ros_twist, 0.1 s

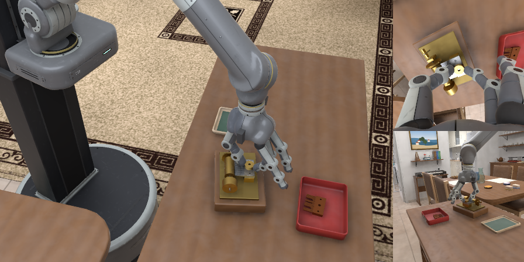R 710 4 92, 7 0 -100, 100 5 7, 21, tips 0 -22 175, 30 94 177, 0 22 178, -30 103 173. Camera 977 -684 898, -38 61 -69, 85 53 0

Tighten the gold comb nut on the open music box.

twist: {linear: {x: 0.000, y: 0.000, z: 0.000}, angular: {x: 0.00, y: 0.00, z: 0.00}}
gripper: {position: 0.027}
thumb: {thumb_x: 0.000, thumb_y: -0.024, thumb_z: 0.004}
index: {index_x: 0.000, index_y: 0.075, index_z: -0.040}
middle: {middle_x: 0.000, middle_y: 0.020, middle_z: 0.000}
ring: {ring_x: 0.000, ring_y: 0.055, ring_z: -0.035}
